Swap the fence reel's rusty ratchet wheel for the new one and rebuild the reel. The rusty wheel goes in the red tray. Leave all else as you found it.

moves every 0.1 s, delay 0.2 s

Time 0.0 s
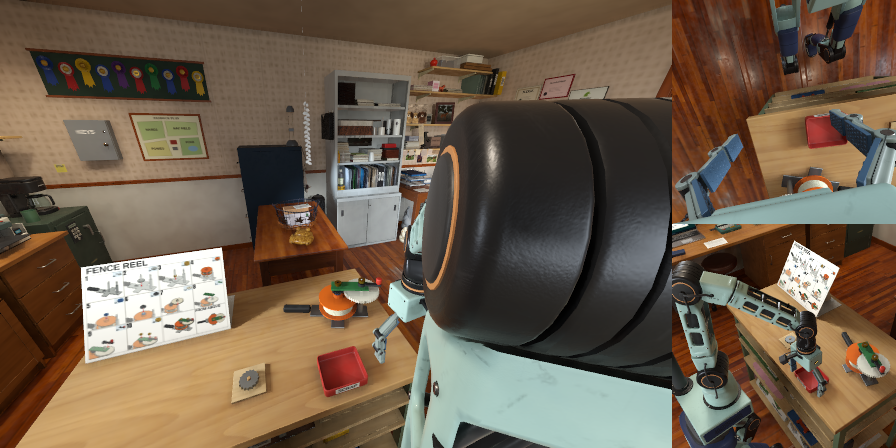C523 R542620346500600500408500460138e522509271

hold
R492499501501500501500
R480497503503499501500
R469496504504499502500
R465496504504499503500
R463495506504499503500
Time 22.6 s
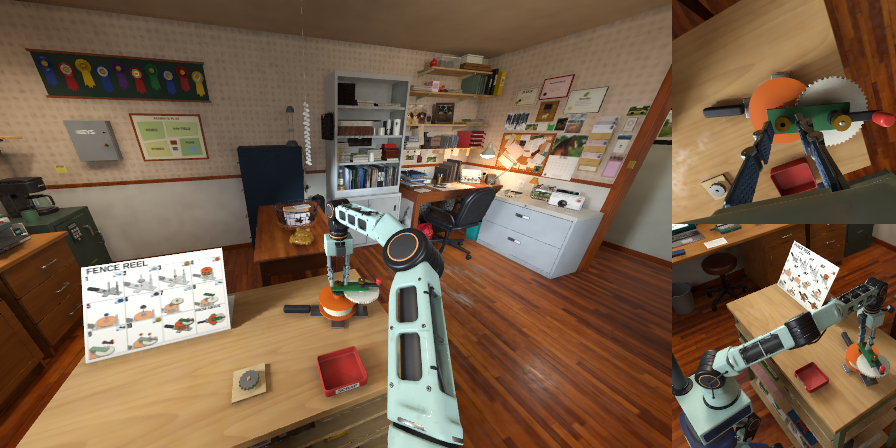C523 R502630425500600500599500516038e537557345

R500500499500532500500
R500500500500546500500
R500500501500550500500
R500501500500551500500
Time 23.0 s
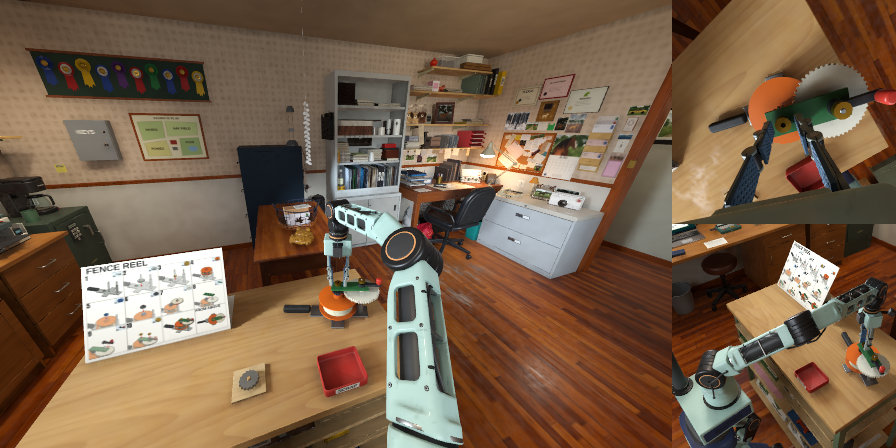C523 R502631425500600500599500485038e536556345

R499500500500551500500
R499500500500551500500
R500500499500551500500
R500500499500551500500
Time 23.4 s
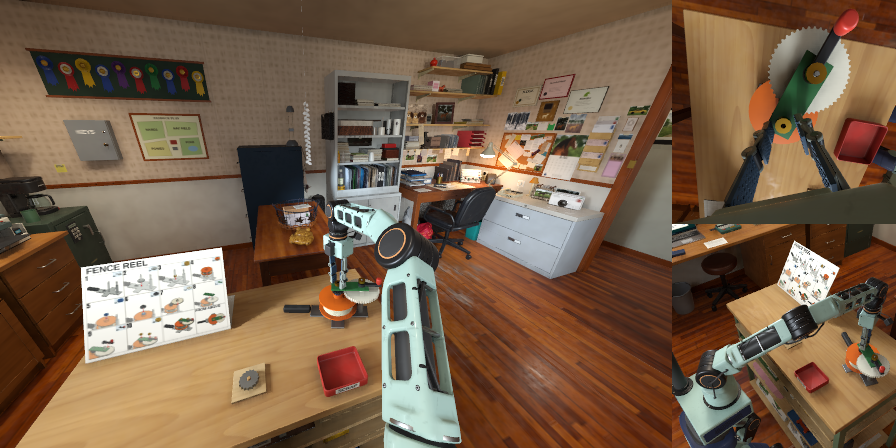C523 R502631425500600500561500421038e533554344

R501500499500551500500
R500500500500552500500e495496498
R500499500500551500500e495496498
R500499500500551500500e493496498
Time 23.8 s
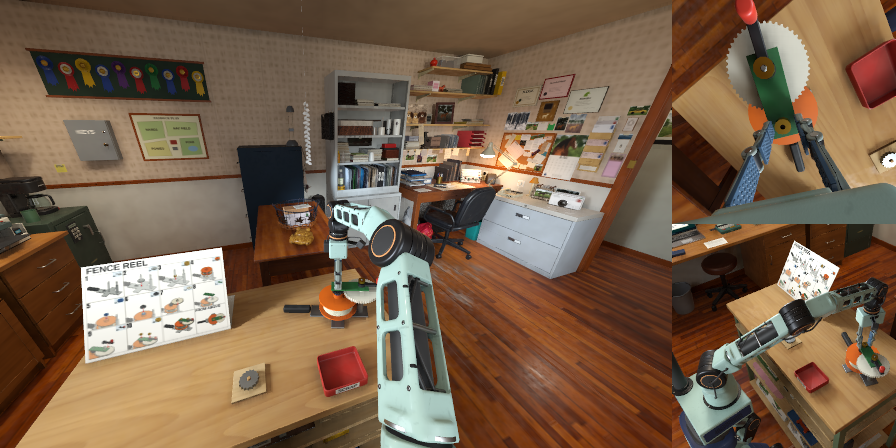C523 R502631425500600500479500402038e530550342

R500500500500551500500e492496498
R500500501500551500500e492496498
R500500500500551500500e492496499
R500500500500551500500
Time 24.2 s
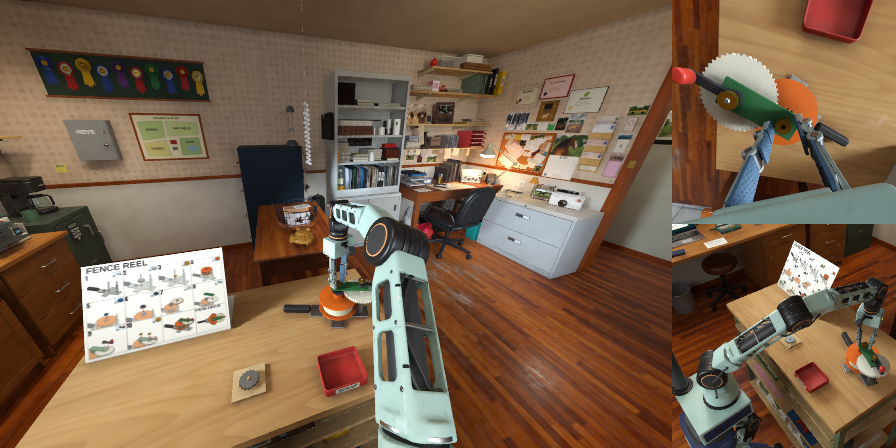C523 R502631425500600500423500437038e527549342

R501500500500551500500
R500500500500550500500
R500500500500550500500
R500500500500551500500
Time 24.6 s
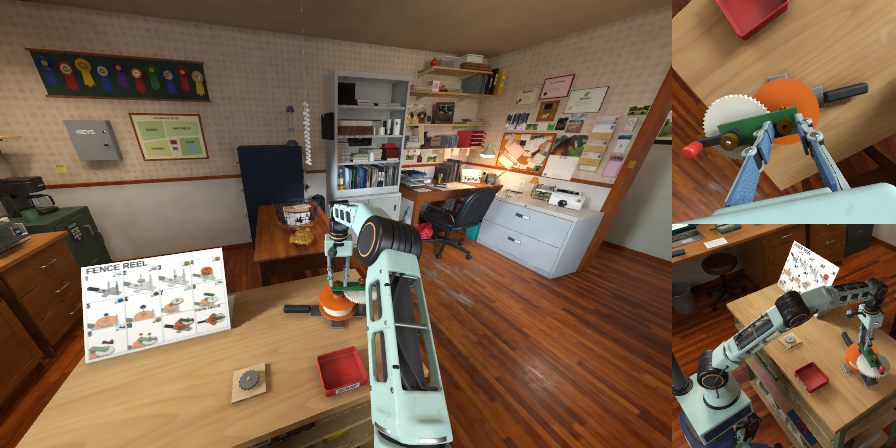C523 R502631425500600500400500508038e523548341

R500500500500551500500
R500500500500552500500
R499500500500551500500e494500499
R500500500500551500500e494500499
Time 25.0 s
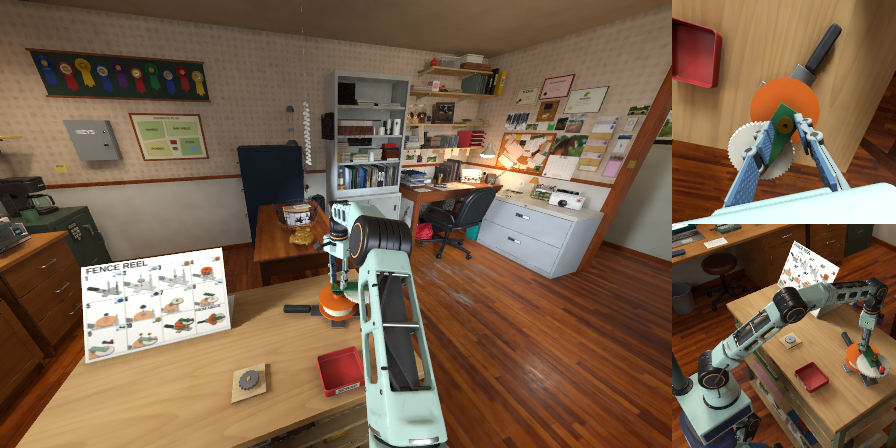C523 R502631425500600500434500575038e519546340

R500500500500551500500e492499499
R499499500500551500500
R499499500500551500500
R500500501500551500500
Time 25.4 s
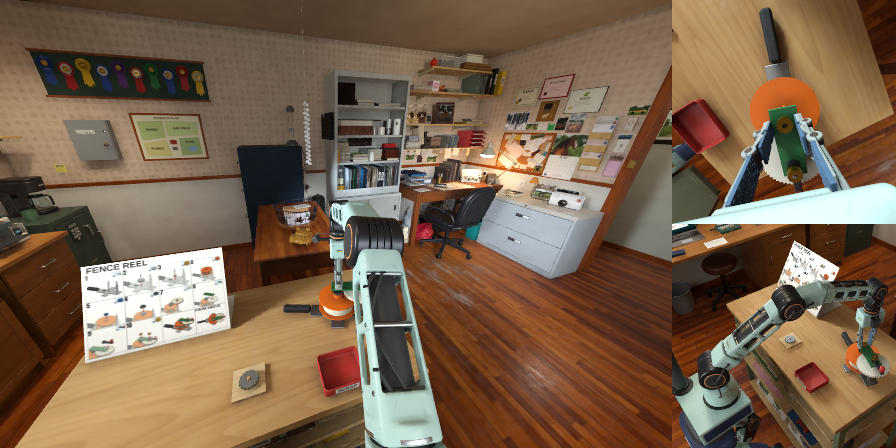C523 R502631425500600500505500600038e516546340

R500500501500552500500
R500501500500540500500
R500500499500519500500
R500500500
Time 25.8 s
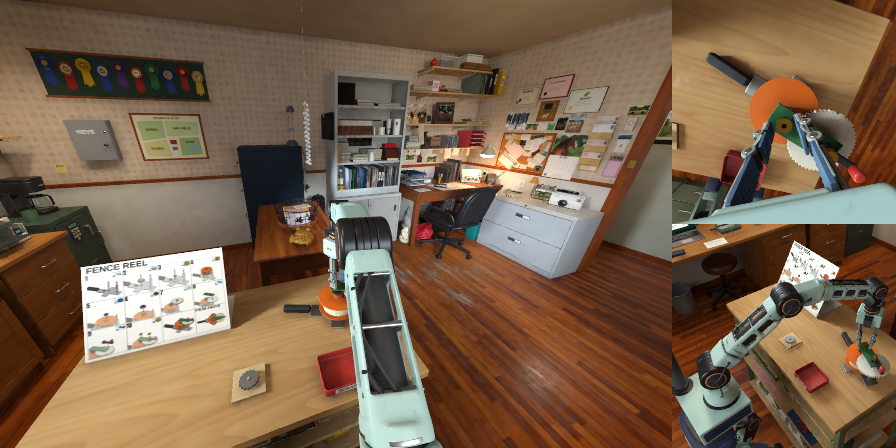C523 R502631425500600500572500570038e511546339

hold
hold
hold
R500500500500500500476
hold
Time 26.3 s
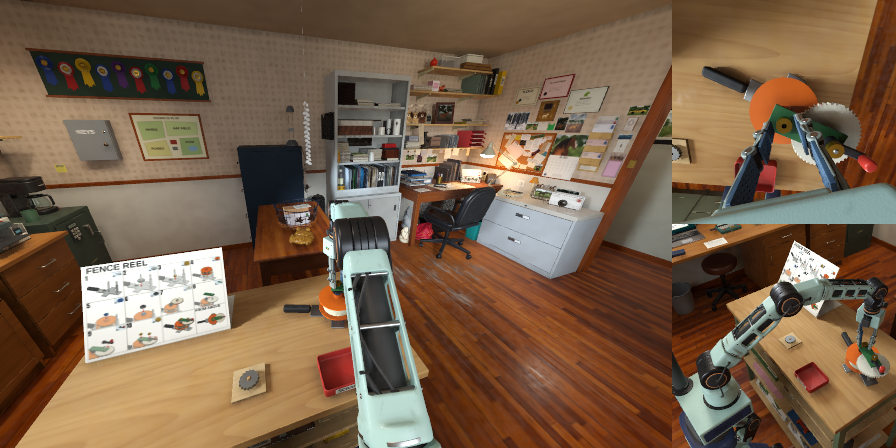C523 R502631425500600500578500563038e510546339

hold
hold
hold
hold
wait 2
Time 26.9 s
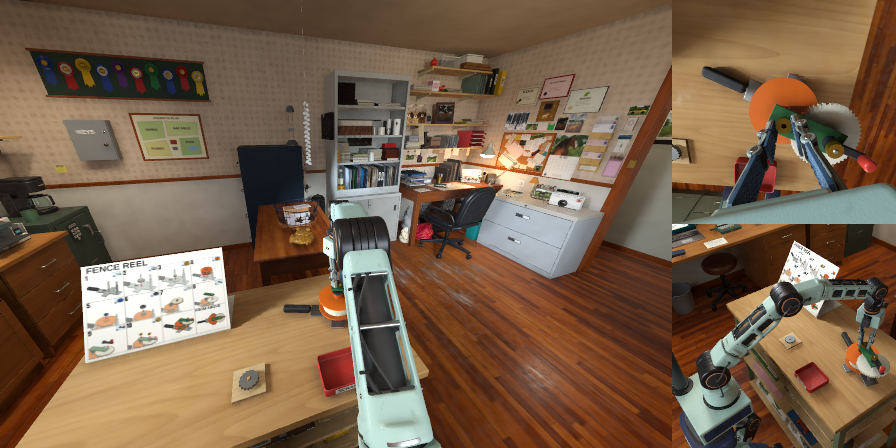C523 R502631425500600500578500563025e510546339

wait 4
R500501500
hold
hold
R499501501500479500500
R499501500500457500500
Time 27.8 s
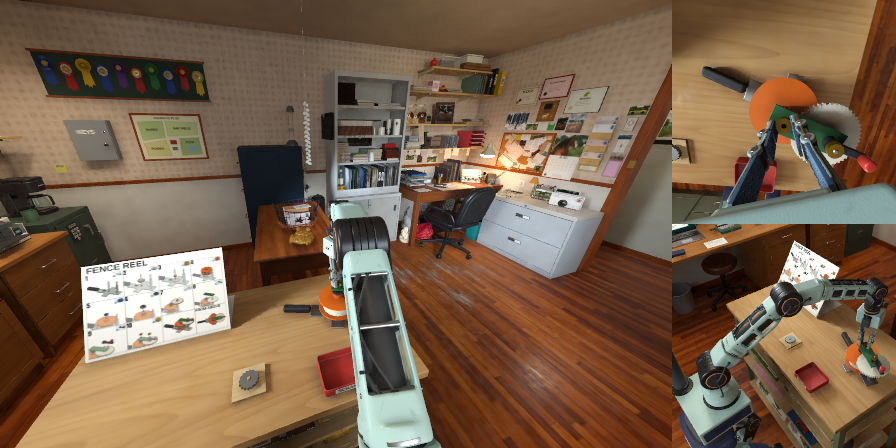C523 R502631425500600500578500563025e510546339

R499501500500449500500
R499501500500449500500e512500502
R499501500500448500500
R500501500500449501500
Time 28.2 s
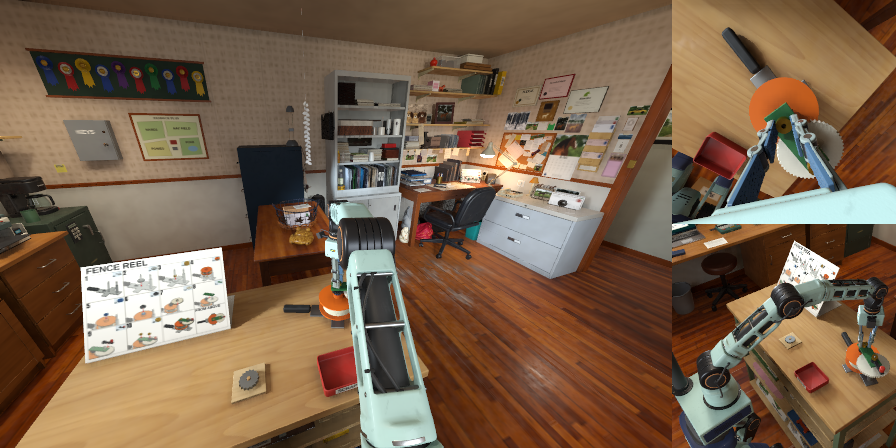C523 R502631425501600500519500598025e514546340

R500500500500449501500
R500500500500449500500
R500500500500449500500
R500500500499449500500
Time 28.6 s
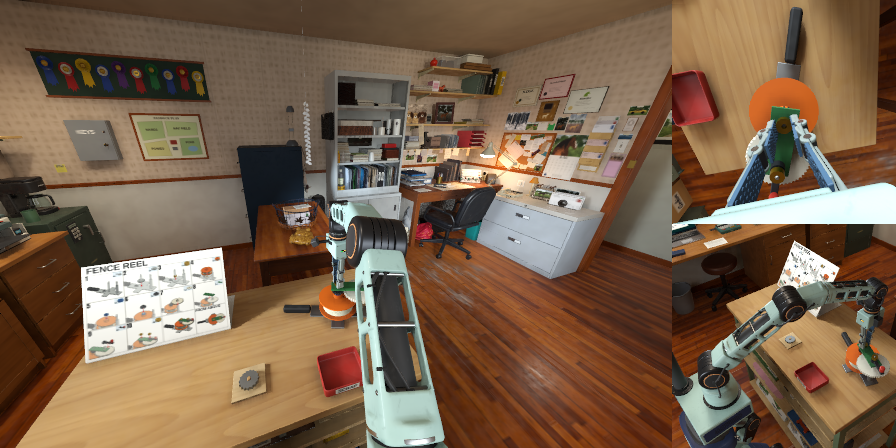C523 R502631425500600500446500584024e518546340

R500500500499449500500
R500500500500449500500
R500500500500449500500e511504502
R500500500500449500500e512504502
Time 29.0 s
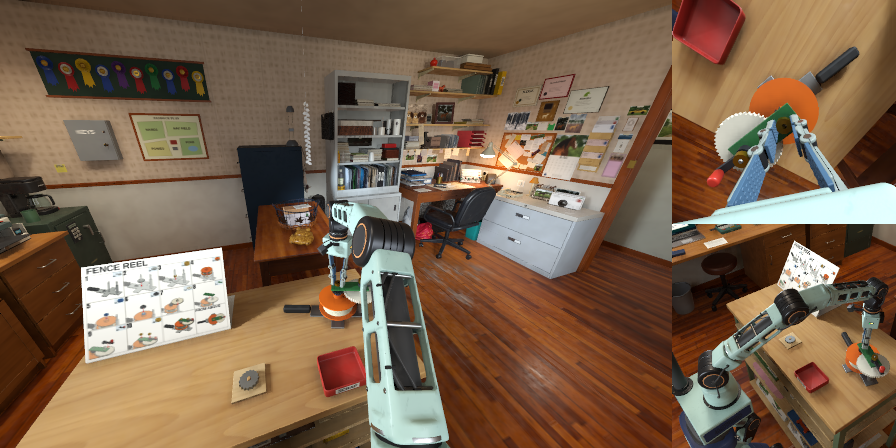C523 R502631425500600500405500532024e520547341

R500500500500449500500e510503502
R500500500500449500500e509503502
R500499499500448500500e508504501
R500499499500448500500e508504501
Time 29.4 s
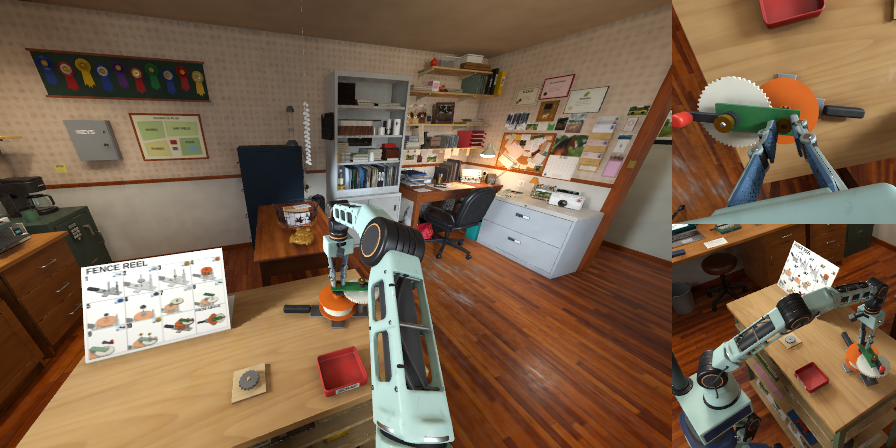C523 R502631426500600500414500449024e526549342

R500499499500449500500
R500499499500450500500
R500499500500450500500
R500499500500448500500
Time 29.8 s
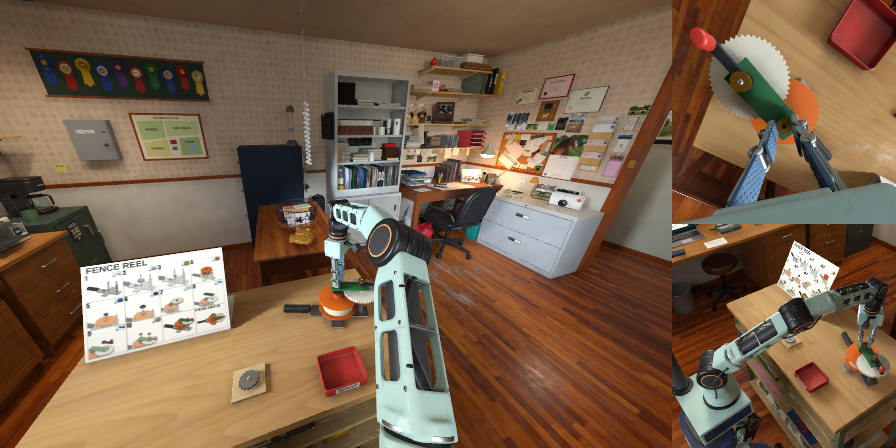C523 R502631425500600500465500406024e528550342

R500499500500448500500
R500499500500449500500
R500499500500450500500e509507503
R500499500500449500500
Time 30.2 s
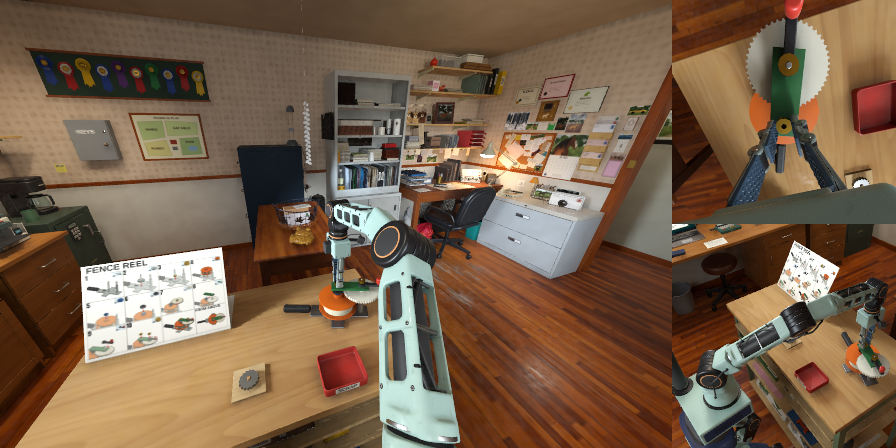C523 R502631425500600500540500408024e531552343

R500498500500448500500
R500498500500448500500
R500498500500449500500
R500498500500452500500
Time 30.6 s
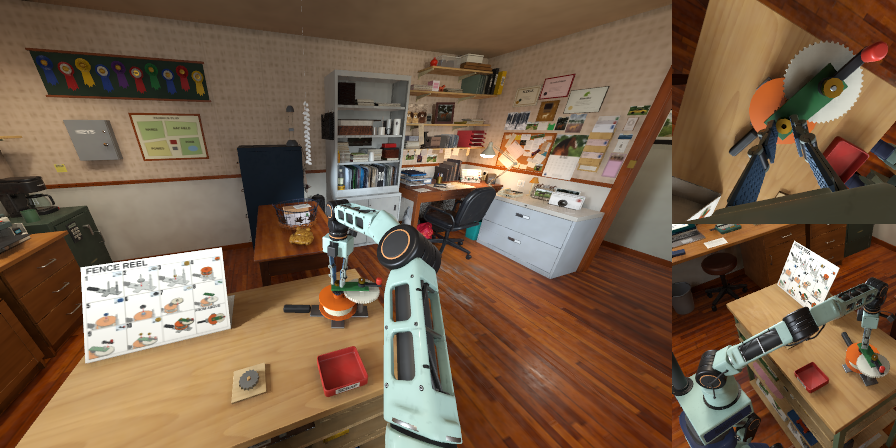C523 R502631425500600500592500462024e535555344

R500498500500470500500
hold
hold
R500498500500500500500
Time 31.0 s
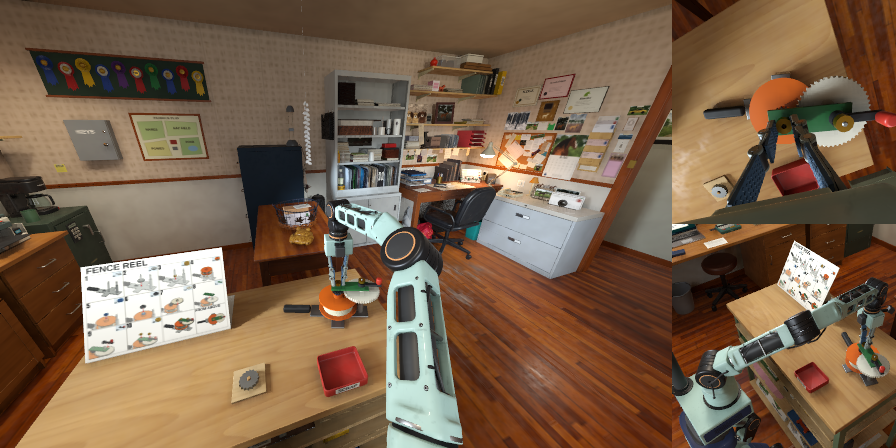C523 R502631425500600500599500516024e536556344

R500498500500500500515
R500498500500500500514
hold
R499502500
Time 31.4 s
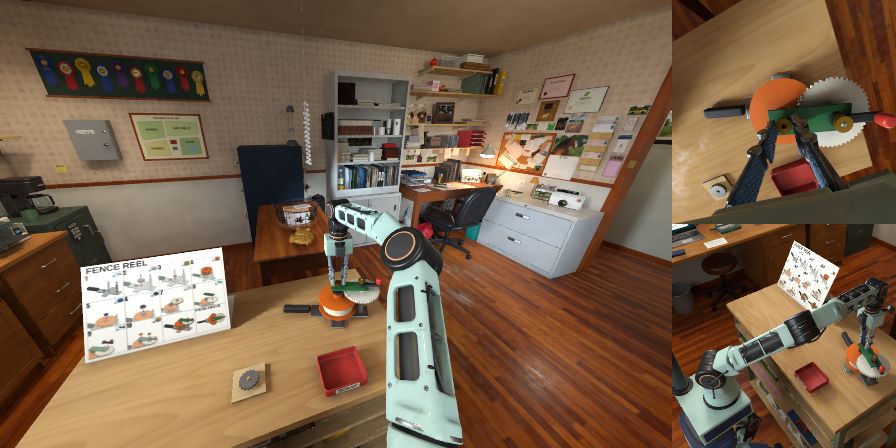C523 R502630426500600500599500516037e536556345

hold
hold
R501502500500504500500
R501502500500521500500
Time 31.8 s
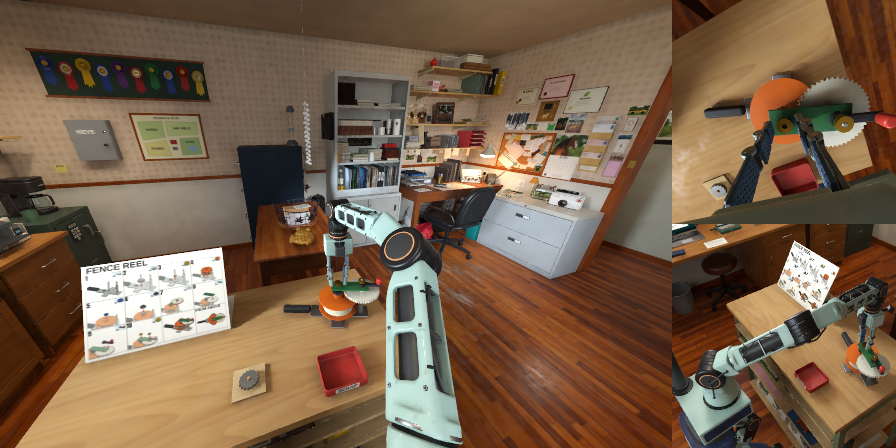C523 R501631426500600500599500516038e536557345

R500501500500540500500e498498499
R499499499500549500500
R500500499500551500500
R500500500500551500500
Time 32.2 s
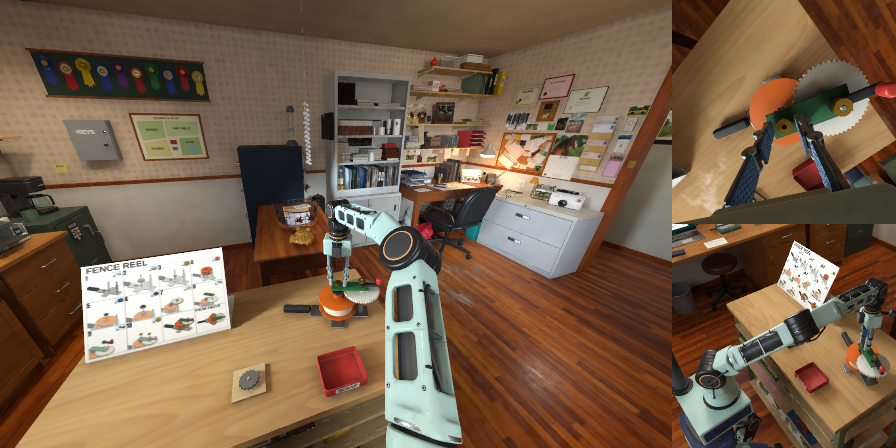C523 R502631426500600500597500476038e535556345

R500499500500552500500
R500500500500552500500
R500500500500551500500
R500500500500550500500e495497499
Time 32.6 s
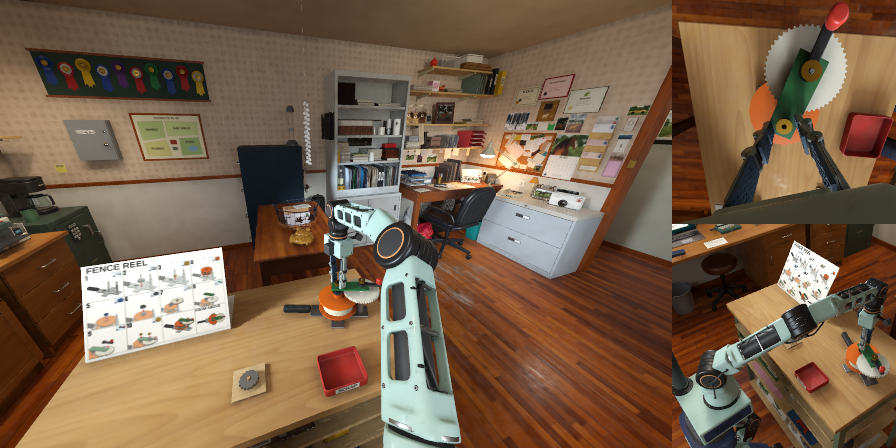C523 R502631426500600500544500410038e532552343

R500500500500551500500e495497499
R500499500500551500500e493496499
R499499500500551500500e492495498
R500499500500550500500e493496498
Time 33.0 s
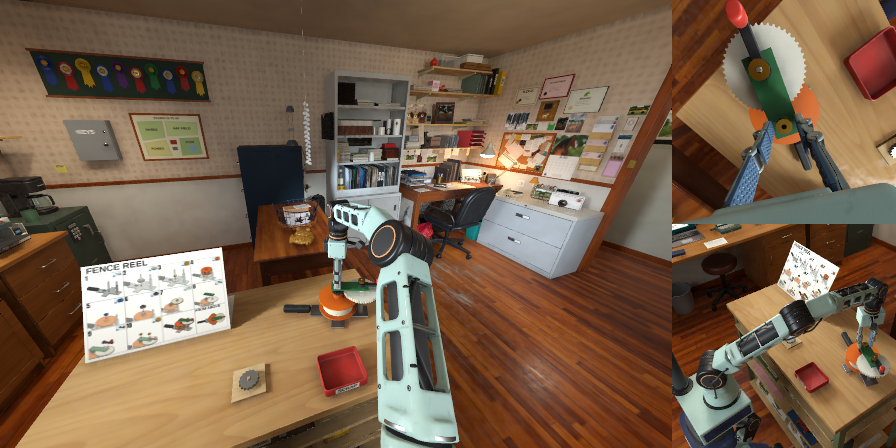C523 R502631426500600500479500402038e530551343

R500500500500551500500
R500500500500551500500
R500500500500552500500
R501500500500551500500
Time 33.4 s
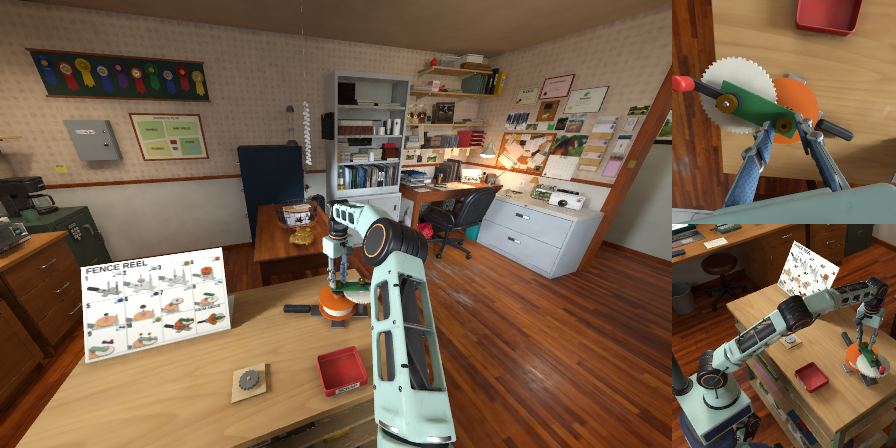C523 R502631426500600500417500444038e526550342

R500500500500550500500
R500500500500551500500
R500500500500551500500
R501500500500551500500
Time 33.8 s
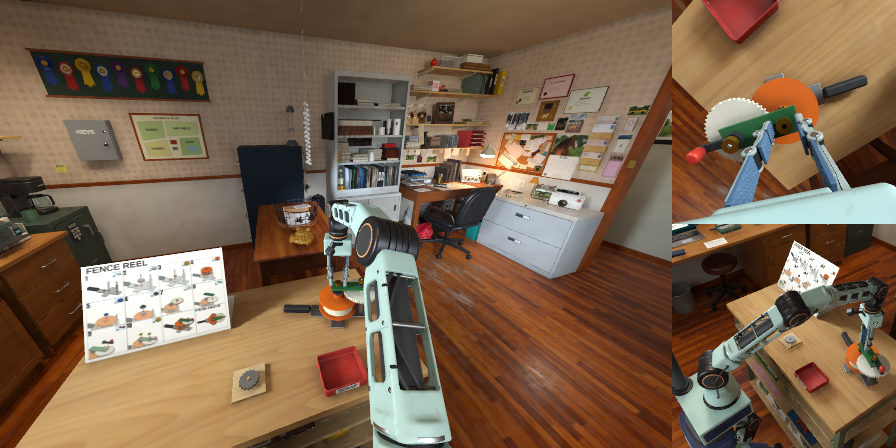C523 R502631425500600500404500527038e521548341

R500500500500551500500e495498499
R500500500500551500500
R500500500500551500500
R500500500500551500500
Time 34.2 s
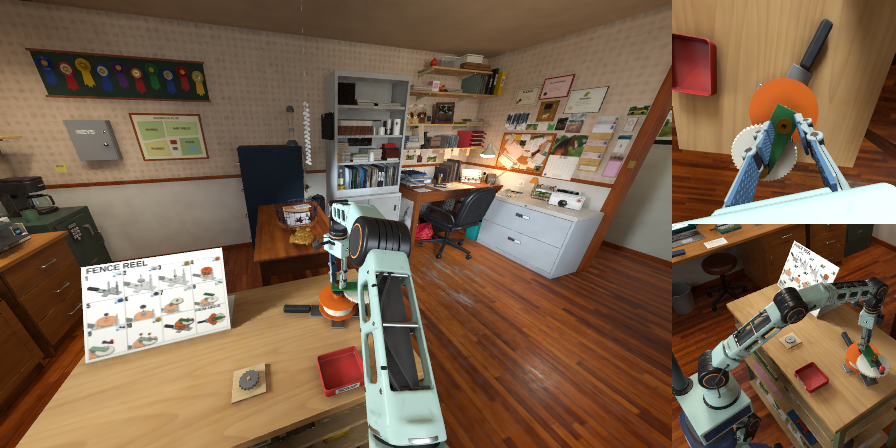C523 R502631425500600500441500581038e519547340

R500500499500550500500
R500500500500551500500
R499500500500551500500
R499500500500551500500
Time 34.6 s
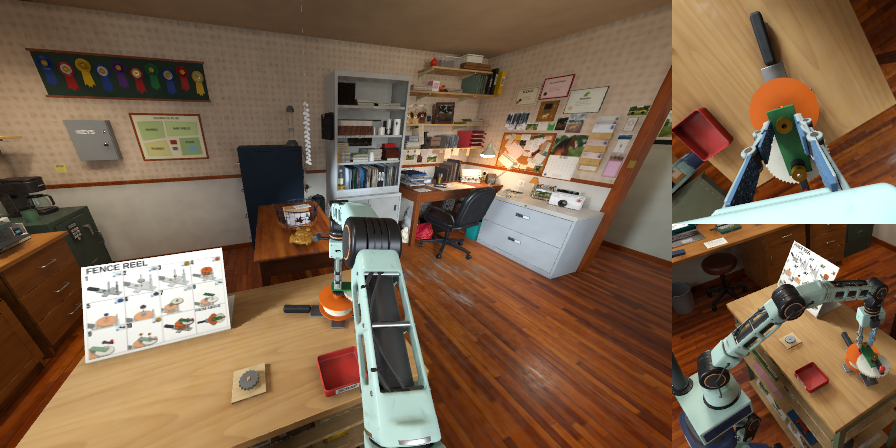C523 R502631425500600500523500597038e514546340

R501500500500547499500
R500500500500530500500
R500500500500511500500
hold
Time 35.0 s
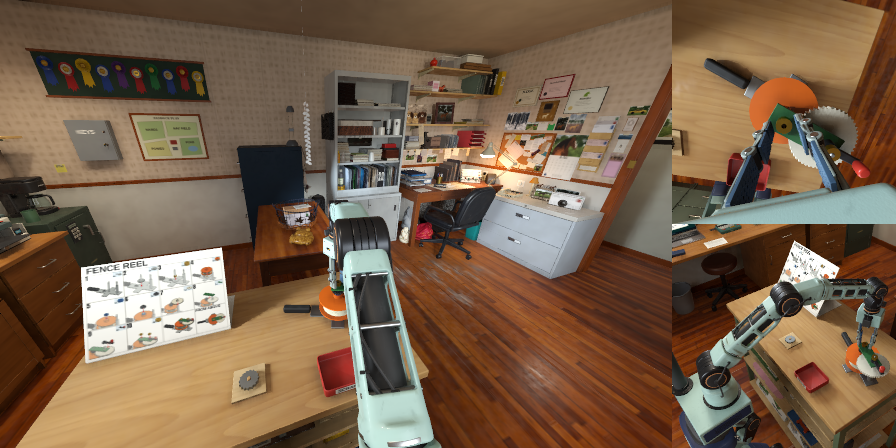C523 R502631425500600500575500566038e511546339

hold
R500500500500499500476
hold
hold
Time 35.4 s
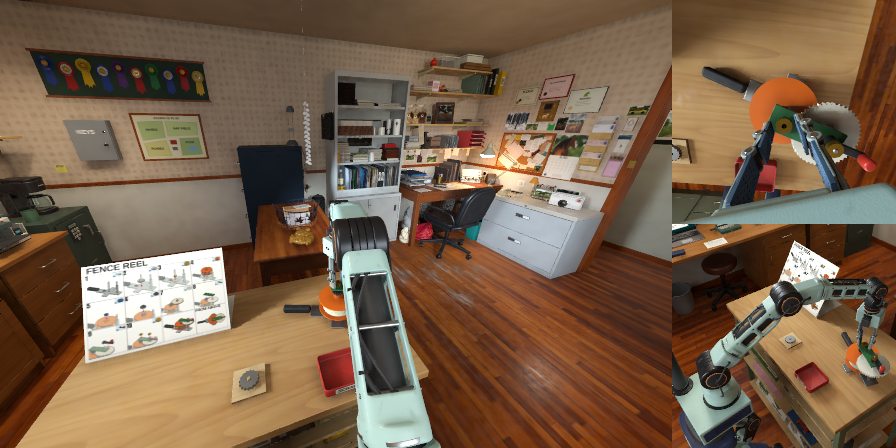C523 R502631425500600500578500563038e510546339

hold
hold
hold
hold
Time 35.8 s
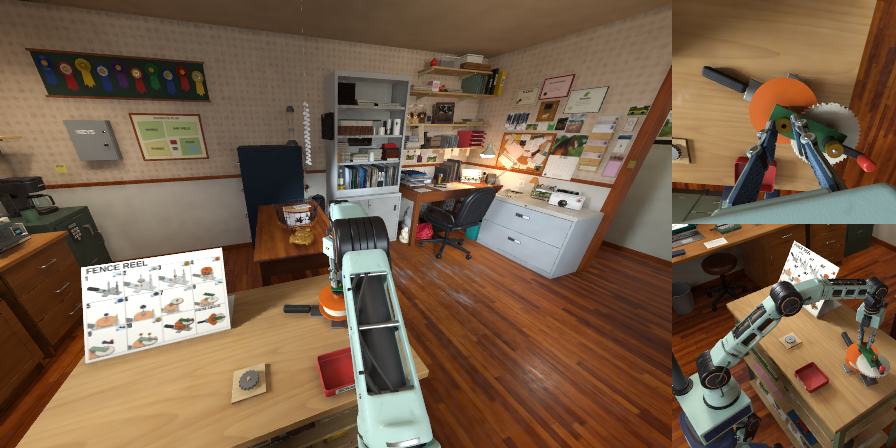C523 R502631425500600500577500563025e510546339

hold
R500500500500479500500e507501501
R500500500500458500500e511501502
R500500500500450500500e510500501
R499500500500449500500e509500501
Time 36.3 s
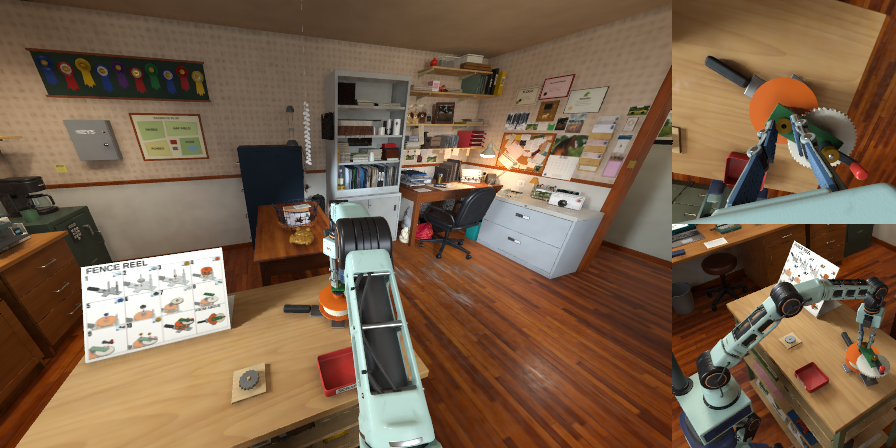C523 R502631425500600500562500579025e511546339

R499500500500448500500
R500500500500449500500
R500500500500449500500
R500500500500448500500
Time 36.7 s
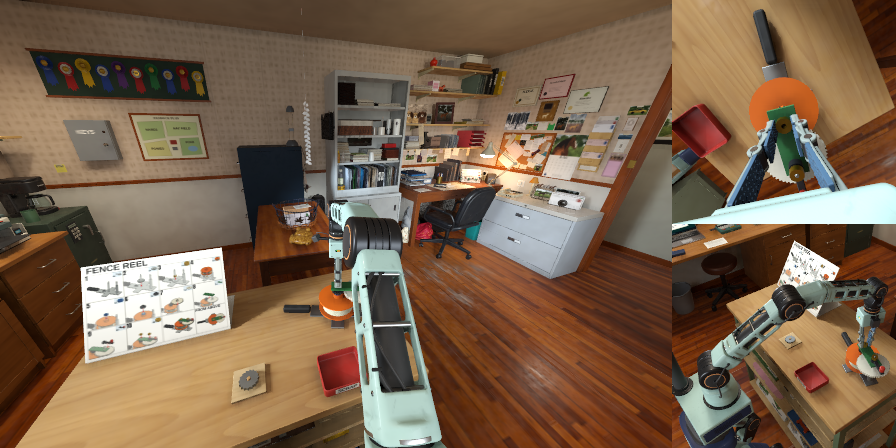C523 R502631425500600500491500600025e515546340

R500500500500448501500
R500500500500449500500
R500499500500450500500
R500499500500449500500e511504503
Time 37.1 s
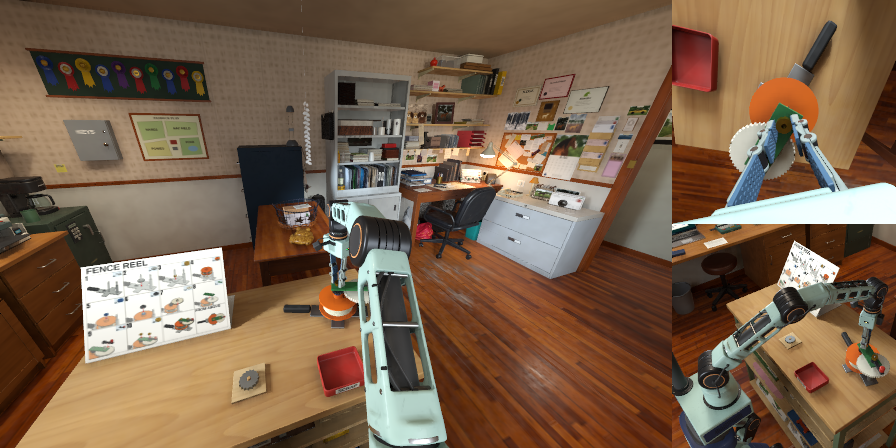C523 R502631425500600500424500565025e519547340

R500499500499449500500e512505503
R500499500499449500500
R500499500500449500500
R500499500500449500500
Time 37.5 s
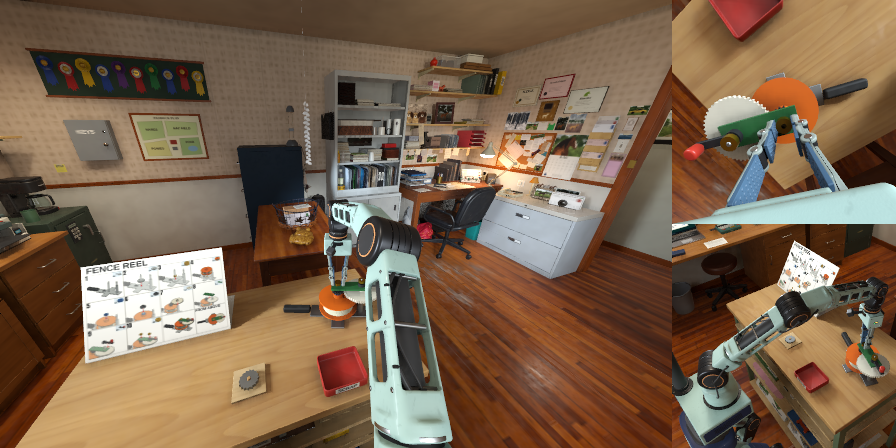C523 R502631425500600500400500494025e523548341

R500499500500448500500
R500499500500449500500
R500499500500449500500
R501499500500449500500
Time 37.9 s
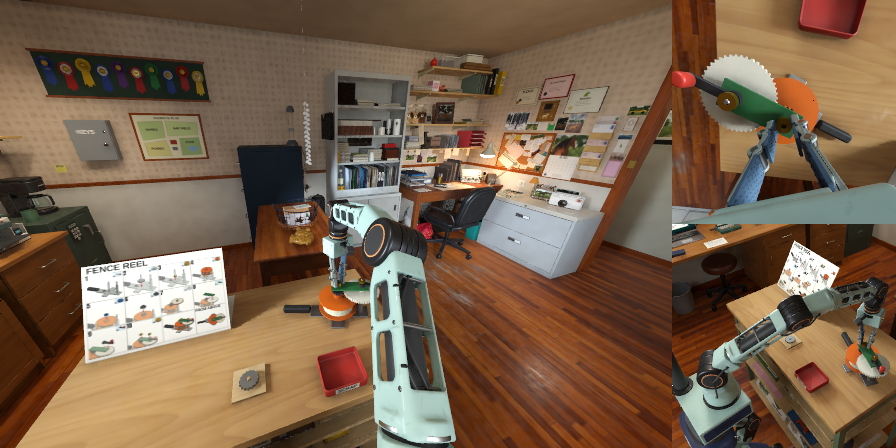C523 R502631426500600500432500426025e526550342

R500499500500449500500e510506502
R500499500500449500500
R500498501500449500500
R500498501500449500500
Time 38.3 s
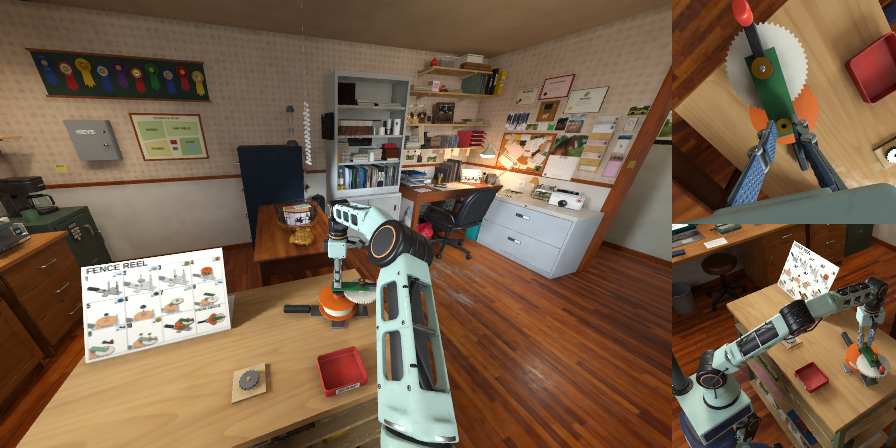C523 R502631425500600500502500400025e530551343

R500498501500449501500
R500498501500448501500
R500498501500449500500
R500498500500449500500e508507502
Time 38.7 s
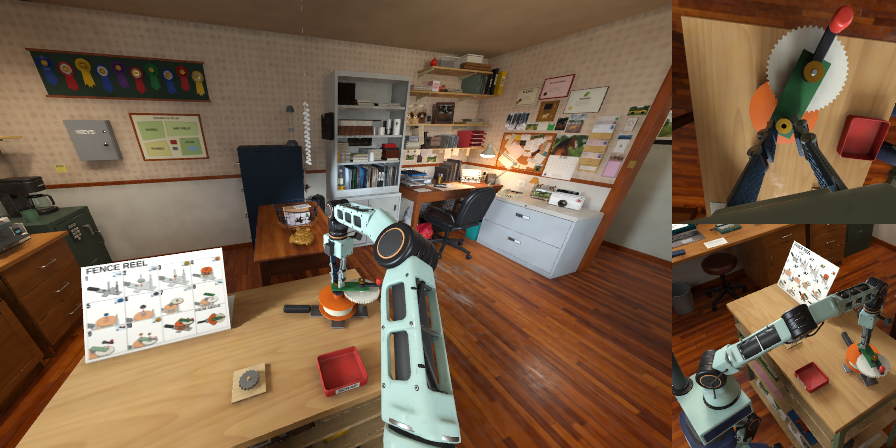C523 R502631425500600500571500430025e533553344

R500498500500449500500
R500498500500452500500
R500498500500471500500
R500498500500489500500
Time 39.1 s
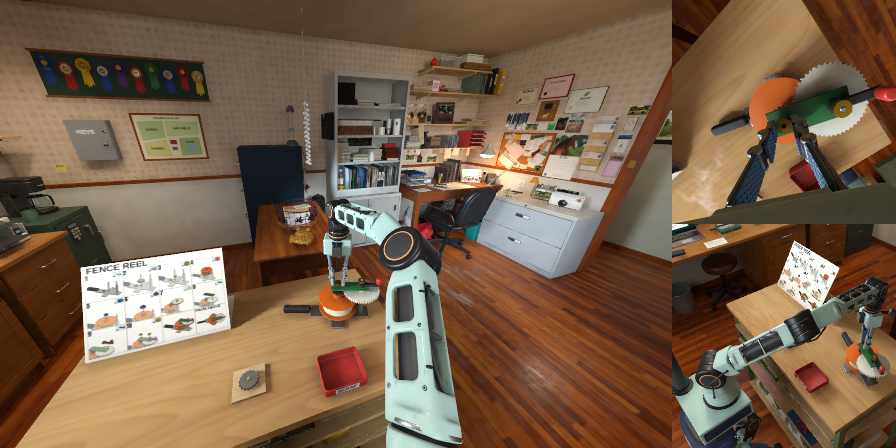C523 R502631425500600500600500498025e536556344

hold
hold
R500498500500500500514
R500498500500500500512
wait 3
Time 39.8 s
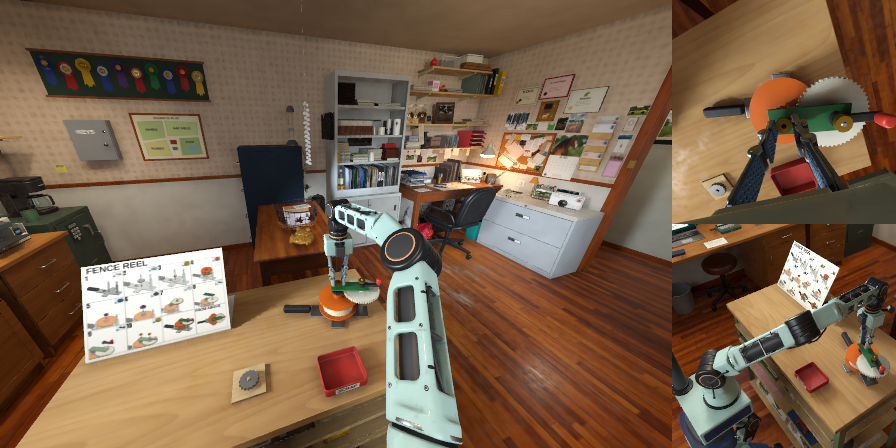C523 R502631425500600500599500516025e536557345

hold
hold
hold
hold
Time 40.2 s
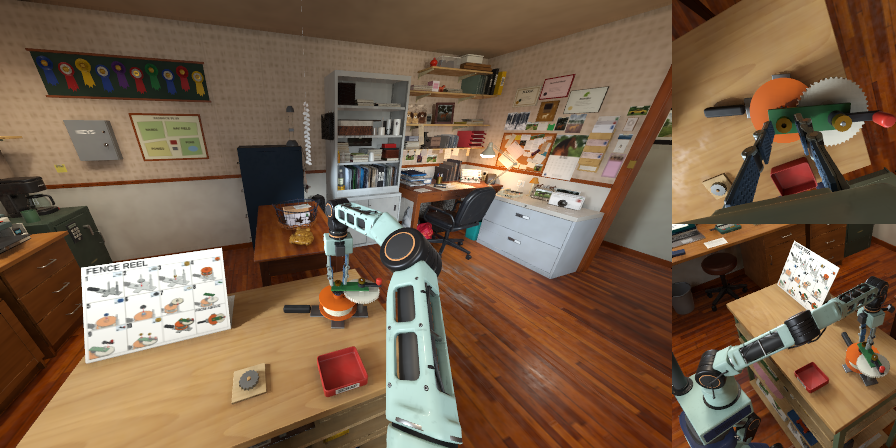C523 R502630425500600500599500516037e536557345

R500502500
R500503500500504500500
R500502500500522500500
R500500500501540500500
R500500500501549500500
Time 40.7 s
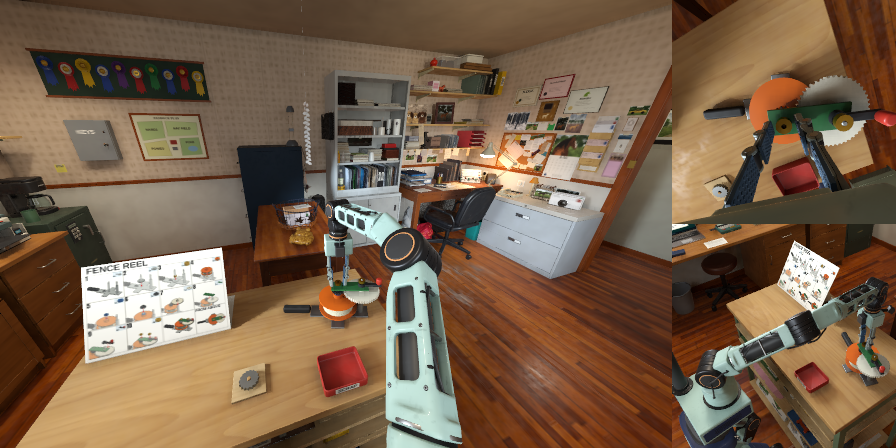C523 R502631425500600500600500510037e536557345

R500500500500551500500e496497499
R499500500500551500500
R500500500500551500500
R500499500500551500500
